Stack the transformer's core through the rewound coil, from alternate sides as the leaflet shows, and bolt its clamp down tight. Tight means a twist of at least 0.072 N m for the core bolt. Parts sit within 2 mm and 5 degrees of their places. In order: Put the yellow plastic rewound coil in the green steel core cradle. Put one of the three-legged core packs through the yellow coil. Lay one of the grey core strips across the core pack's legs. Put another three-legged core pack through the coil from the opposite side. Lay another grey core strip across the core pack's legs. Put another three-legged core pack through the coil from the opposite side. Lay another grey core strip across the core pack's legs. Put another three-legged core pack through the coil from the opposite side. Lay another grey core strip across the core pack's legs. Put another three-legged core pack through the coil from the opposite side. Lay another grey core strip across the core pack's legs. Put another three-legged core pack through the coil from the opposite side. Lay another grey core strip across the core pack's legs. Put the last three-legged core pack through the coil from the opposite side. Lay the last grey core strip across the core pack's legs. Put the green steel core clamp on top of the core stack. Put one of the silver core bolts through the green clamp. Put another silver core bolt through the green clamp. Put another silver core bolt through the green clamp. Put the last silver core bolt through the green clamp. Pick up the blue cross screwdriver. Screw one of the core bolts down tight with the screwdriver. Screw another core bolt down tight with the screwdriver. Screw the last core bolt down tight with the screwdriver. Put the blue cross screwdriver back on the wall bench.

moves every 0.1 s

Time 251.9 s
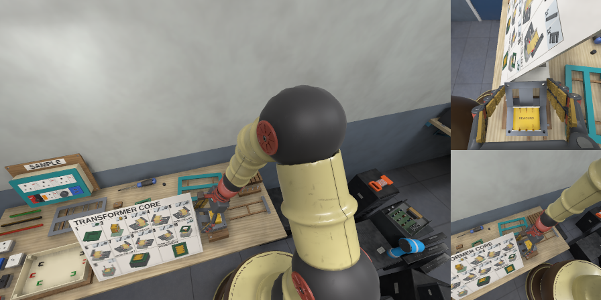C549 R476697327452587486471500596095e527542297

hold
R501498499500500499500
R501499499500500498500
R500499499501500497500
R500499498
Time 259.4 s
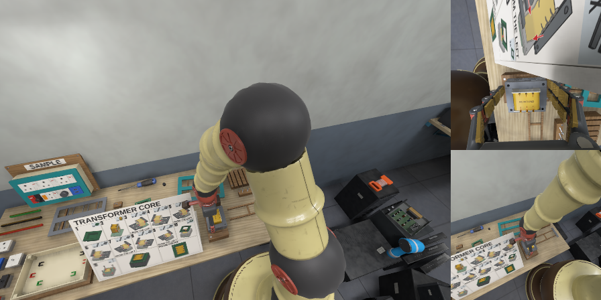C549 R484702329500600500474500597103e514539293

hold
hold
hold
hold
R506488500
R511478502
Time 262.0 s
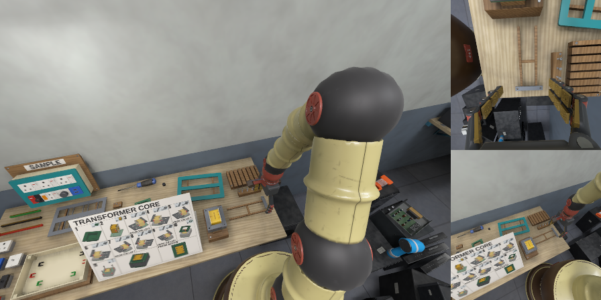C549 R545702351499600500475500597106e544539303

R525511508500501499500
R518517506
R510524504
R505528503
R502531502
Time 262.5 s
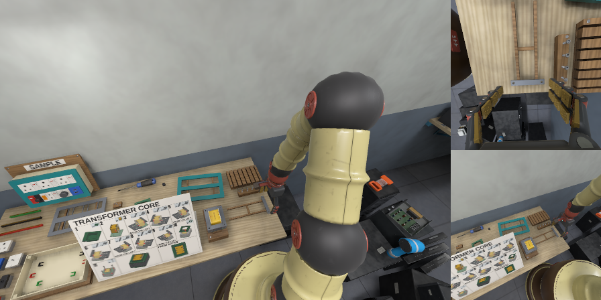C549 R552714354499600499476501597106e549546314

R502530502
R502519501
hold
hold
hold
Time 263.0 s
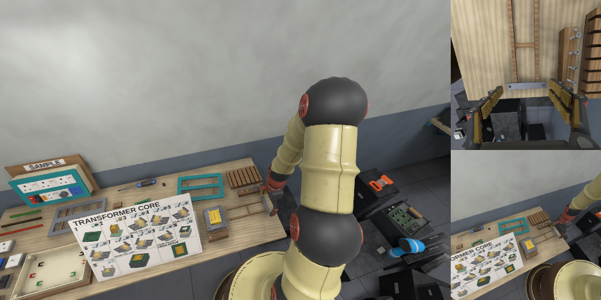C549 R553720354500600500476500597106e550552321

hold
hold
R499499500
hold
R499499499
hold
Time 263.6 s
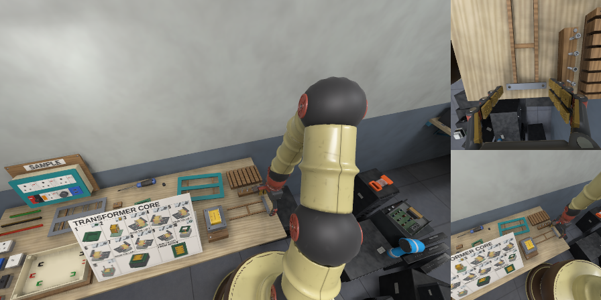C549 R552721354500600500476500597106e550552321

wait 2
R499500499
R498502499
R498503500
R498503500
hold
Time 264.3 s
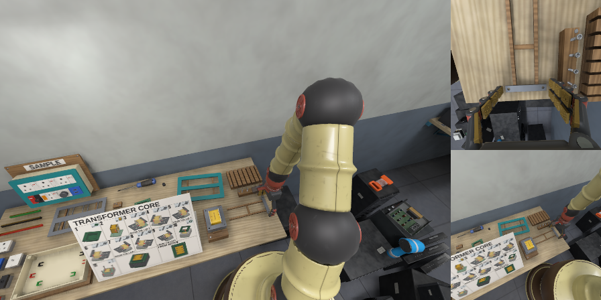C549 R552722355500600500476500597106e550553323

hold
hold
R500499499501500500487
hold
hold
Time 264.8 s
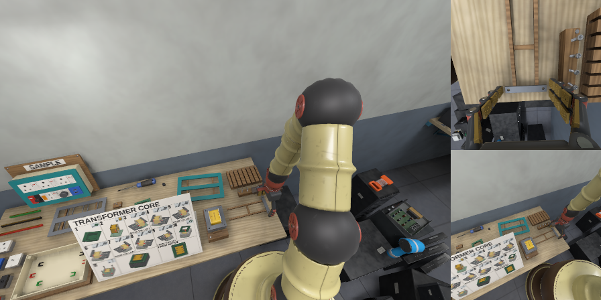C549 R551722354500600500476499597105e549553323

hold
hold
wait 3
R500498499500500500496
hold
hold
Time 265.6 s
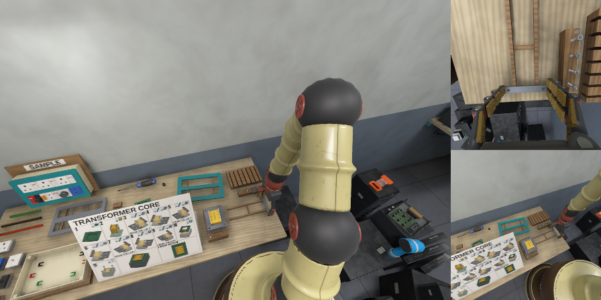C549 R551722354500600500476500597095e549553323

hold
hold
hold
R500487499
R497477499
R491475496
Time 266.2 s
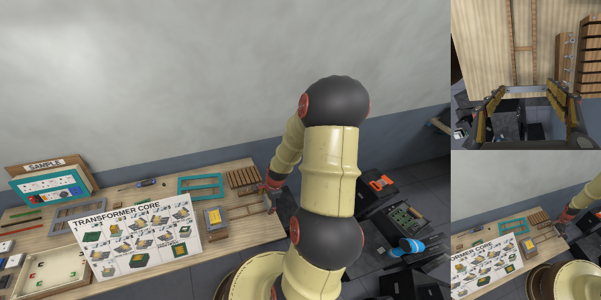C549 R550717354500600501476499597095e549550319

R484481492
R478486491
R475488490
R474489489499499501500
R474488489
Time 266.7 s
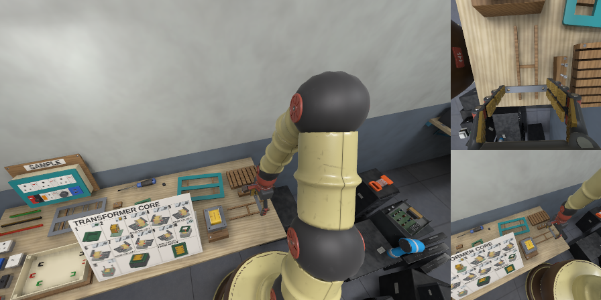C549 R539710350500600500475500597095e542544311

R475489489
R475489488
R474489489
R474489489
R474489489
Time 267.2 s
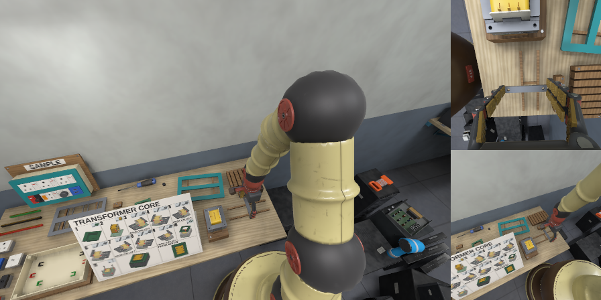C549 R525705344500600500475500597095e535541304

R474489489
R474489489
R474489489
R474489489
R475490488
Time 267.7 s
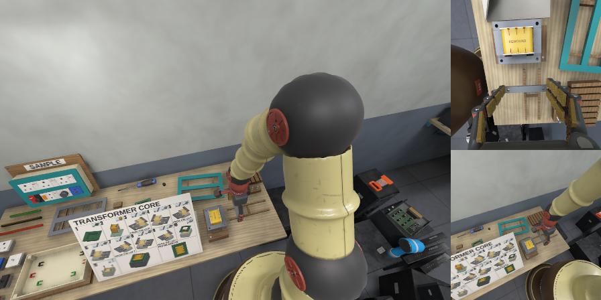C549 R511700339500600500475500597095e529538296

R475494487
R476498487
R478500489
R482500491
R488500493
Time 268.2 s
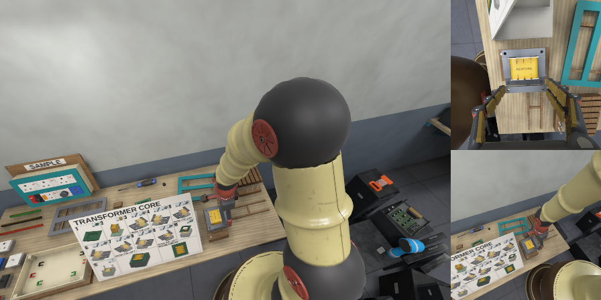C549 R500700334500600500475500597095e524537293

R492500495
R496499497
R498499498
hold
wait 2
R501498499
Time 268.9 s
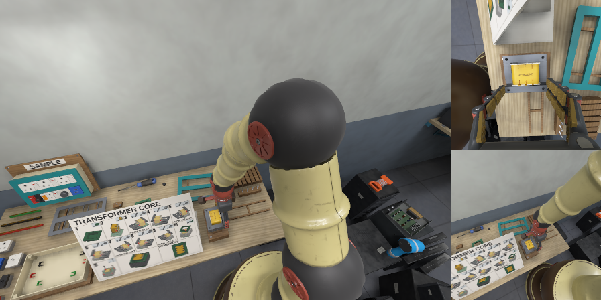C549 R498700332499600500475500597095e522537292

hold
R502498499
R502498499
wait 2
R500499499500499500500
R500500499
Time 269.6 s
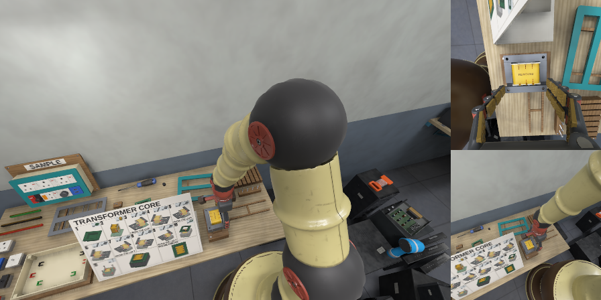C549 R498700332499600500474500597095e522537292

R499500499
R499500500
hold
hold
R501499499
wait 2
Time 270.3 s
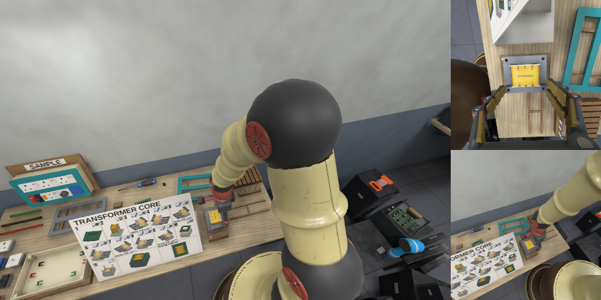C549 R497701333499600500474500597095e522538293

hold
R500499499
R499499499499500499500
hold
R500499499
hold
R501500499
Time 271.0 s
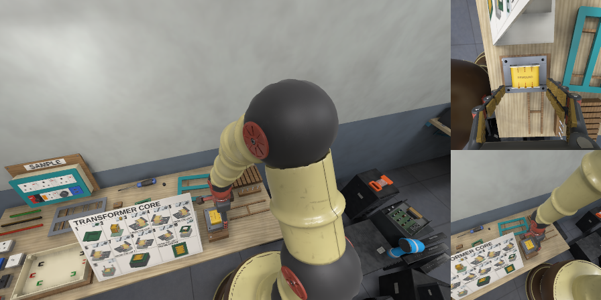C549 R497701332500600499474501597095e521538293

hold
R501501499
hold
hold
hold
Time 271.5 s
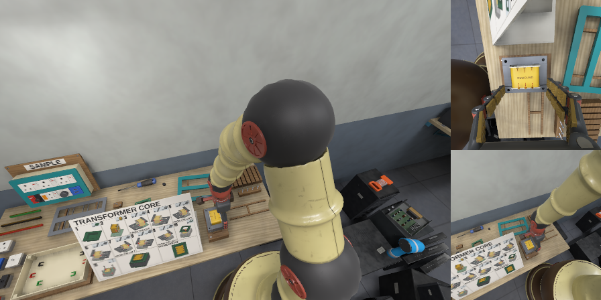C549 R497702332500600499474501597095e521538294

hold
R501498499500500500514
R501498499500500500510
hold
hold
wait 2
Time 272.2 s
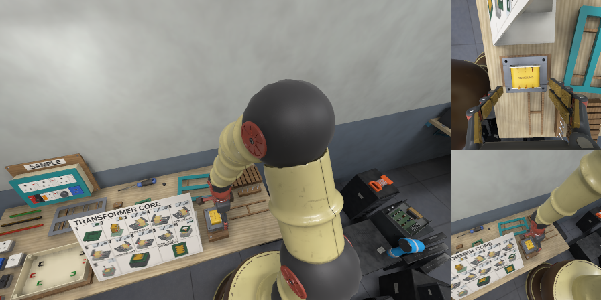C549 R497702332501600499474501597105e521538294

hold
hold
R501492499
R500486498
R498486498500496501500
R497490498500492500500
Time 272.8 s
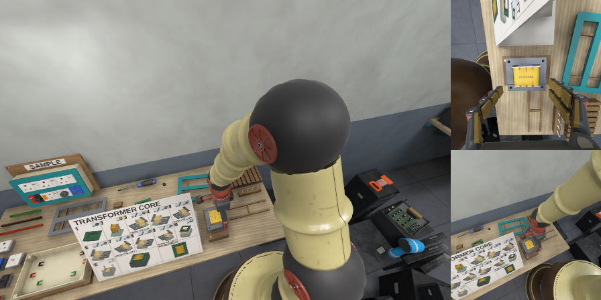C549 R496698332500600499470501596105e522537291

R496494500500487500500
R496496500500485500500
R496497499500484501500
R496497498501483501500
R496497497501483501500
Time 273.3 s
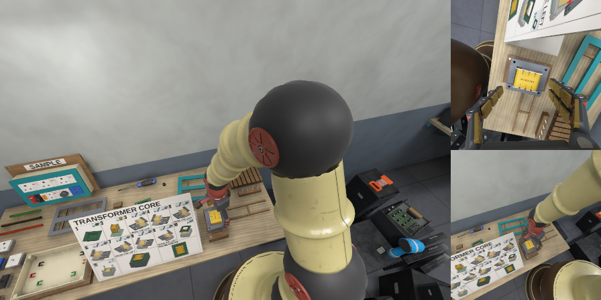C549 R493696332500600500445500583105e522536289

R496498497500483500500
R496498498500483500500
R496498499500483500494
R497498499500484501500
R498498498500484501500
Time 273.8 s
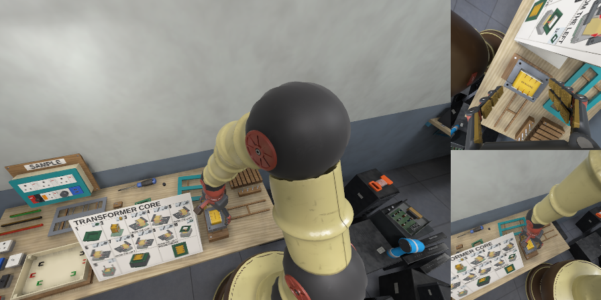C549 R491696331500600500422500563105e521536288

R499499498500484500504
R500499499500483500500
R500499500500483500500
R500499500500483501500
R500499499500483500500
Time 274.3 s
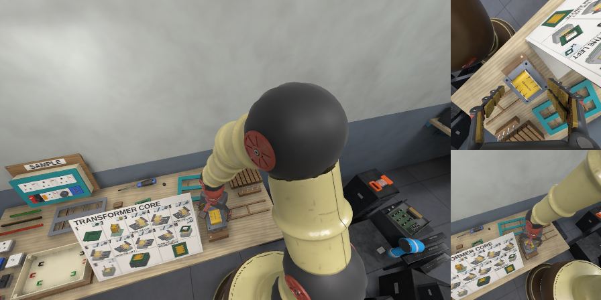C549 R490696331499600500407500536099e521536288

R500499499500484500500
R500499499500484500500
R500499499500484500500
R500499499500483500500
R500499499500483501500
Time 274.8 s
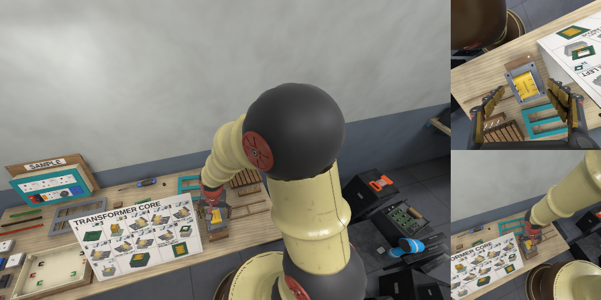C549 R490697331500600499400500507099e520537289

R500499499500483501500
R500499500500484500500
R500499500500484500500
R500501499500484500500
R500504499501488500500
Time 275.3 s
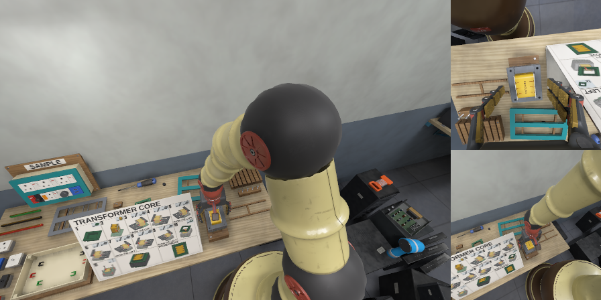C549 R489697331500600499403500477099e520537289

R501508499501494500500
R501509499500498500500
R501509499
R501507499
R501505498
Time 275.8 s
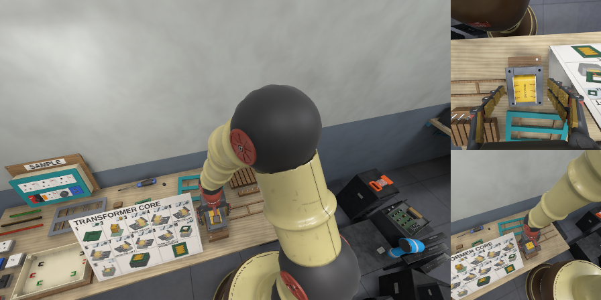C549 R489702330500600499403500474100e517539293

hold
R501500499
hold
hold
hold
R501502499500500501490
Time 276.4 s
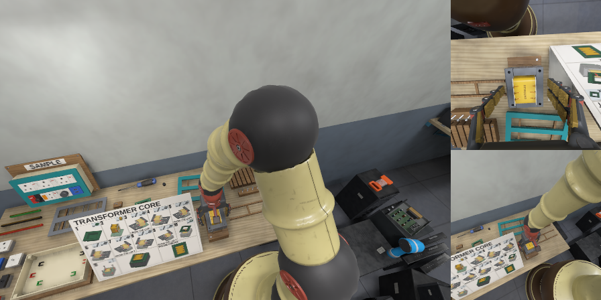C549 R489703330500600500403500474099e516540293

R501505499
R502506499
R502504499501499500500
R501503499
R501501499
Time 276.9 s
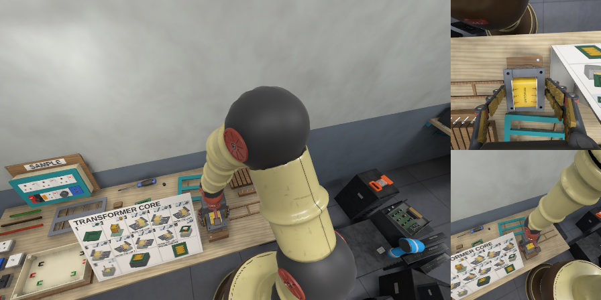C549 R489706330500600500404500474089e515541295

R501500499
hold
R501499499
hold
hold
R501499499500500500493
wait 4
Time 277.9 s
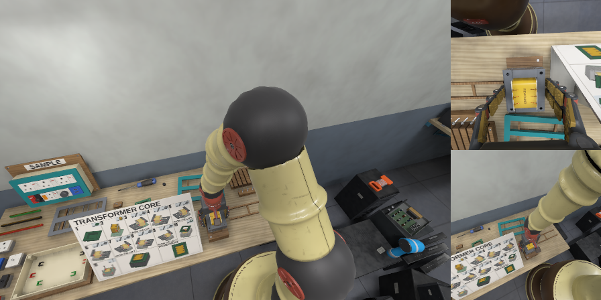C549 R489707330500600500404500474088e515542296

hold
hold
hold
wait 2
R501499499500500501491
hold
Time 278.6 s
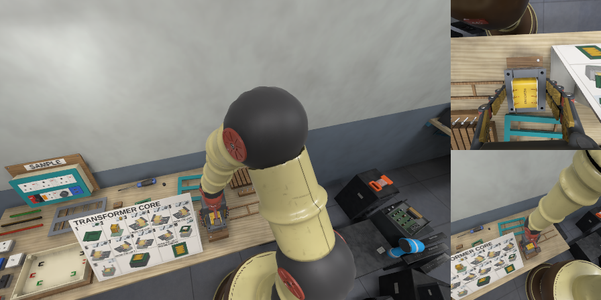C549 R489707330499600500404499474083e514542296

hold
R501499499500500500500
hold
hold
hold
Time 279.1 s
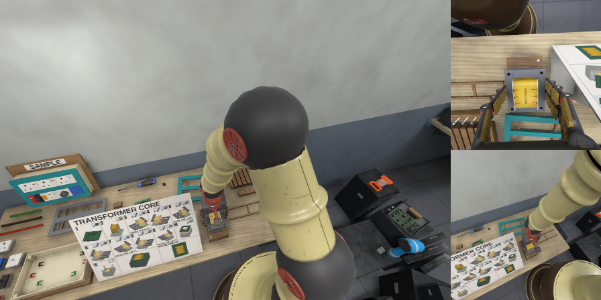C549 R489706330499600500404499474079e514542296

hold
R501499499500500500504
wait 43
R501499500500500500514
R501499500500500500507
hold
hold
hold
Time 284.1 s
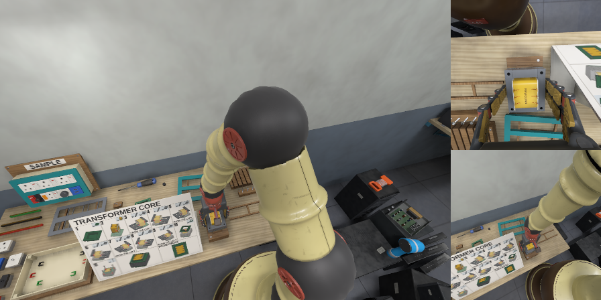C549 R489707330499600500404500474087e515542296

hold
R501499499
R501501499
R501503499
R501503499
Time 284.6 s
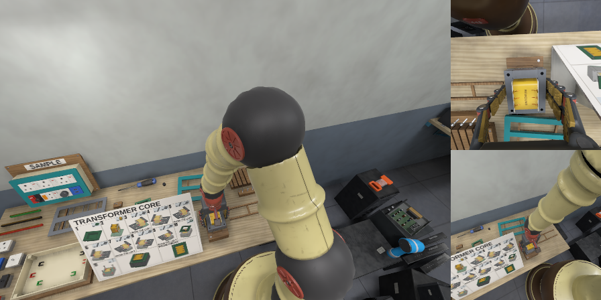C549 R489708330500600500404500474086e514542297

R501501500
hold
hold
R501499499
hold
R501499499500500500488
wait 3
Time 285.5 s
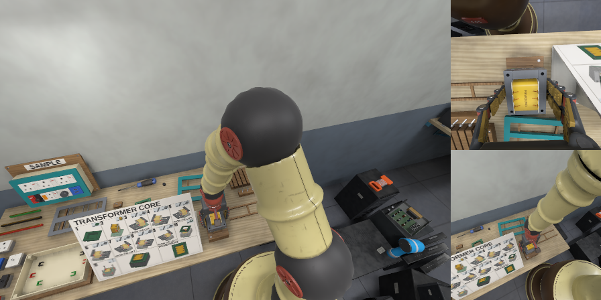C549 R489708330500600500404500474086e514543297

hold
hold
hold
hold
R500499499500500500492
hold
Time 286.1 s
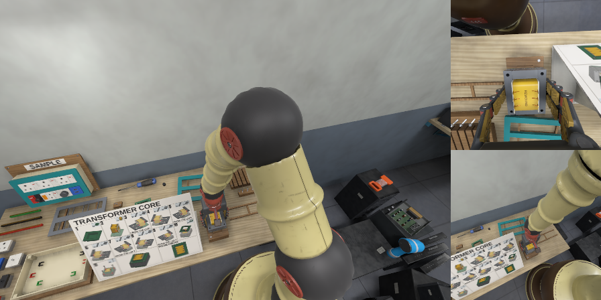C549 R489708330500600500404500474079e514543297

hold
hold
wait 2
R501499500500500500520
hold
hold
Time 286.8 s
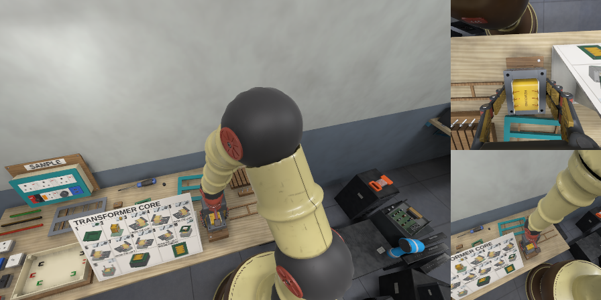C549 R489708330500600500404500474079e514543297

hold
R501498499
hold
hold
hold
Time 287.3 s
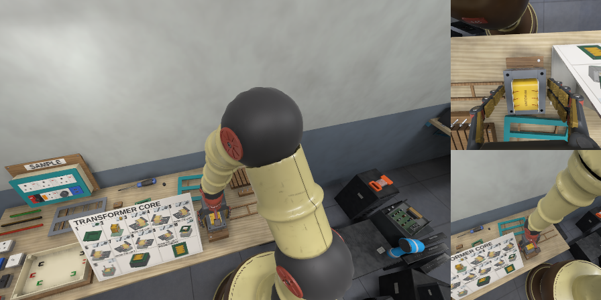C549 R489708330500600500404500474099e514543297

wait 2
R501491500500500500506
R500483500
R501479499
R502481498500501500500
R502483499500504500500
